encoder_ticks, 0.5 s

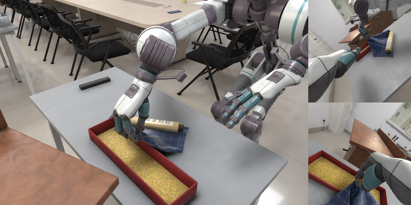R joints 115 3 -65 58 40 -79 47, 994 120 889, 0 0 -100, 100 2 0, 0, tips 22 48 152, 32 63 155, 7 60 153. L joints -3 107 36 127 62 -46 54, 686 330 910, 14 -2 -99, -98 17 -14, 35, tips 72 -128 92, 38 -177 119, 6 -189 126. Torso joints 282. Base. Camera 1303 581 1363, -54 -64 -55, -76 65 -2
3361,2087,1313,2707,2504,1145,2586,0,22,48,152,32,63,155,7,60,153,2017,3260,2456,3491,2756,1524,2660,35,72,-128,92,38,-177,119,6,-189,126,282,0,0,2048

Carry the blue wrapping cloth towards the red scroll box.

3355,2065,1310,2671,2493,1170,2583,0,24,65,146,29,49,148,7,56,151,2017,3260,2456,3491,2756,1524,2660,35,72,-128,92,38,-177,119,6,-189,126,282,0,0,2048
